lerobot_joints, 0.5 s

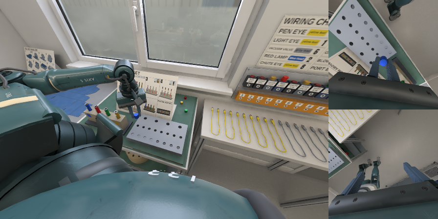R joints -13 130 37 95 -48 101 -153, 380 -336 499, 0 0 -100, 0 -100 0, 110. L joints 121 96 -121 133 -92 92 96, 291 369 220, 0 0 -100, -84 54 0, 20. Torso joints 459. Base. Head 38 44. Camera 94 50 591, 57 44 -70, 61 -79 0
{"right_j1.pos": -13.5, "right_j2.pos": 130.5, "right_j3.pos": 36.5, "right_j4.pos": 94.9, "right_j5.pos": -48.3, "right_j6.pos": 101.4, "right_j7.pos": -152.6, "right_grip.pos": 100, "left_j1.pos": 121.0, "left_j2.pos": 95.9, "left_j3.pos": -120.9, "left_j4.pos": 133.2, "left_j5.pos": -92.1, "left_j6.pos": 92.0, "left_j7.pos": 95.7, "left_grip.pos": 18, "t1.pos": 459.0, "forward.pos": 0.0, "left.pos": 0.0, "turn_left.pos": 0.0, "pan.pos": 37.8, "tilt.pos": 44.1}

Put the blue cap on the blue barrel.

{"right_j1.pos": -13.5, "right_j2.pos": 130.6, "right_j3.pos": 36.5, "right_j4.pos": 94.9, "right_j5.pos": -48.4, "right_j6.pos": 101.4, "right_j7.pos": -152.6, "right_grip.pos": 100, "left_j1.pos": 111.5, "left_j2.pos": 118.1, "left_j3.pos": -105.1, "left_j4.pos": 128.1, "left_j5.pos": -95.0, "left_j6.pos": 99.7, "left_j7.pos": 109.4, "left_grip.pos": 13, "t1.pos": 459.0, "forward.pos": 0.0, "left.pos": 0.1, "turn_left.pos": 0.0, "pan.pos": 37.6, "tilt.pos": 44.0}
